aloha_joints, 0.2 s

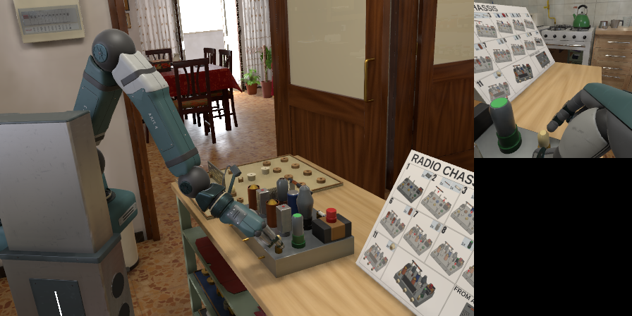R joints 105 24 132 -30 55, -39 -527 904, 37 -55 -75, -83 -56 1, 15, tips 15 25 124, 15 68 125, 7 43 66. Torso joints 582. Base. Camera -944 -660 1422, 92 21 -32, 20 -98 -8
[1.825, 0.425, 2.303, -0.523, 0.968, 0.16, 0.015, 0.025, 0.124, 0.015, 0.068, 0.125, 0.007, 0.043, 0.066, 0.582, 0.000, 0.000, 0.000]

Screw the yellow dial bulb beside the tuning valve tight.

[1.825, 0.420, 2.288, -0.478, 0.942, 0.16, 0.015, 0.026, 0.124, 0.015, 0.069, 0.125, 0.006, 0.043, 0.072, 0.582, 0.000, 0.000, 0.000]
